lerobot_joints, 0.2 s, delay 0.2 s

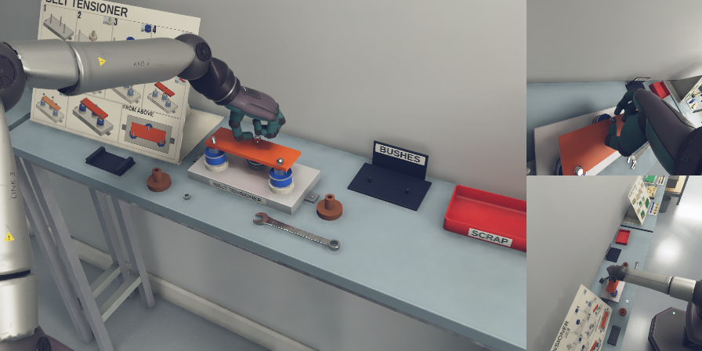R joints -33 40 -41 80 -3 44 51, 662 2 962, -2 1 -100, 71 -70 -2, 10, tips 17 30 106, 18 65 108, 6 44 69, -10 41 61, -22 40 55. Torso joints 605. Base. Camera -100 -523 1641, 64 43 -64, 52 -85 -6
{"j1.pos": -33.3, "j2.pos": 39.7, "j3.pos": -40.8, "j4.pos": 79.6, "j5.pos": -3.1, "j6.pos": 43.5, "j7.pos": 51.4, "grip.pos": 10, "thumb_x.pos": 17.2, "thumb_y.pos": 29.9, "thumb_z.pos": 106.0, "index_x.pos": 17.5, "index_y.pos": 64.6, "index_z.pos": 107.8, "middle_x.pos": 6.5, "middle_y.pos": 44.3, "middle_z.pos": 69.3, "ring_x.pos": -10.3, "ring_y.pos": 41.1, "ring_z.pos": 61.1, "little_x.pos": -21.6, "little_y.pos": 39.9, "little_z.pos": 55.2, "t1.pos": 605.1, "forward.pos": 0.0, "left.pos": 0.0, "turn_left.pos": 0.0}

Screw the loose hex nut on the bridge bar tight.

{"j1.pos": 1.3, "j2.pos": 30.1, "j3.pos": -1.5, "j4.pos": 85.6, "j5.pos": 9.5, "j6.pos": 28.1, "j7.pos": -13.2, "grip.pos": 10, "thumb_x.pos": 17.1, "thumb_y.pos": 29.0, "thumb_z.pos": 106.1, "index_x.pos": 17.2, "index_y.pos": 64.7, "index_z.pos": 108.3, "middle_x.pos": 6.5, "middle_y.pos": 43.7, "middle_z.pos": 74.3, "ring_x.pos": -10.3, "ring_y.pos": 40.9, "ring_z.pos": 63.7, "little_x.pos": -20.7, "little_y.pos": 38.5, "little_z.pos": 57.9, "t1.pos": 605.1, "forward.pos": -0.2, "left.pos": -0.1, "turn_left.pos": 0.0}
